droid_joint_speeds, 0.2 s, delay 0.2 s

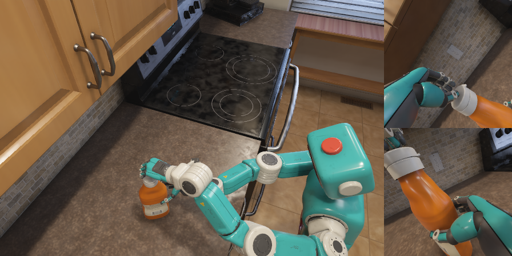R joints 101 -23 -82 34 17 -48 153, 527 172 101, 62 75 -24, 77 -64 0, 44, tips 10 4 82, 14 58 83, 2 58 82, -8 56 80, -18 54 73. L joints 120 28 -65 48 65 -62 13, 539 179 220, 51 -5 -86, -85 9 -51, 5, tips 10 -23 82, 14 -39 83, 3 -38 83, -8 -39 80, -18 -40 72. Torso joints 255. Camera 288 512 814, 25 -64 -72, -93 -37 0

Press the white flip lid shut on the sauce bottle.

[0.00, -0.01, 0.00, -0.02, 0.00, 0.01, -0.01, 0.55, 0.000, 0.000, 0.000, 0.000, 0.000, 0.000, 0.000, 0.000, 0.000, 0.000, 0.000, 0.000, 0.000, 0.000, 0.000, -0.01, -0.02, 0.00, -0.01, -0.01, 0.02, 0.00, 0.90, 0.000, 0.007, 0.000, 0.000, 0.000, 0.000, 0.000, 0.000, 0.000, 0.000, 0.000, 0.000, 0.000, 0.000, 0.000, 0.000]
